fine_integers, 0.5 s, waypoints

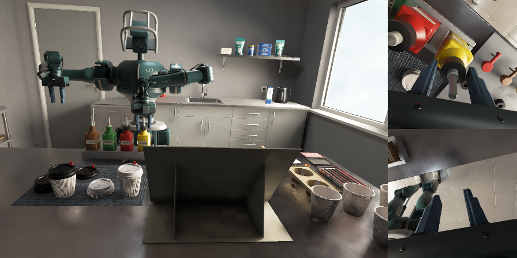R 278 -379 262, 0 0 -100, 1 -100 0, 36. L 368 63 162, 0 0 -100, -40 92 0, 47. Base. Camera 1460 233 467, -96 7 -27, 6 100 5
27843,-37927,26231,31407,132,-40,3570,36783,6297,16189,-6369,30735,-24,4671,0,0,0

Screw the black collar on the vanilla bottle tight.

27842,-37916,26227,31407,131,-48,3570,36754,6304,16161,-21532,22826,-12,4671,1,-16,0
